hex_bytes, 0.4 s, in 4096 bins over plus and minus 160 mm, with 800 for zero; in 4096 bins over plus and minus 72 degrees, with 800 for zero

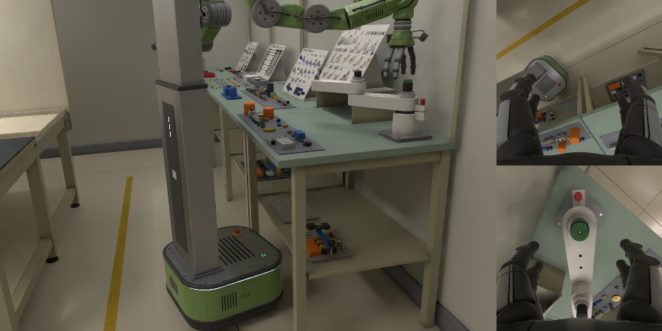R 535 186 1595, 0 100 0, -69 0 -73, 123, tips 19 -69 147, 18 70 147, -18 70 147, -18 -70 147. L -392 203 2210, 0 100 0, 27 0 96, 126, tips 18 74 147, 18 -74 147, -18 -74 147, -18 74 147. Base. Camera 1196, -1 30 95, 100 4 0

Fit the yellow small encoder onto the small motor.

3798016DB7FF8007D44097FA85E7F48007627F680075A7F780089F7F6805802803800800800000800800800800800800800800800800800800800800800
